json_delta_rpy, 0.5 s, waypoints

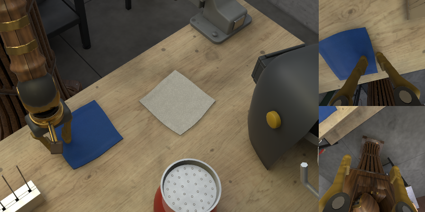R 294 51 1161, 0 0 -100, 0 -100 0, 100. L 471 315 931, 0 0 -100, 64 -77 0, 23. Camera 869 545 1711, -55 0 -83, -6 100 4

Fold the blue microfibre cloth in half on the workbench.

{"right": {"position": {"x": -0.1, "y": 0.0, "z": 0.0}, "rotation": {"roll": 0.1, "pitch": -0.1, "yaw": 0.0}}, "left": {"position": {"x": 0.8, "y": 0.1, "z": -14.3}}}
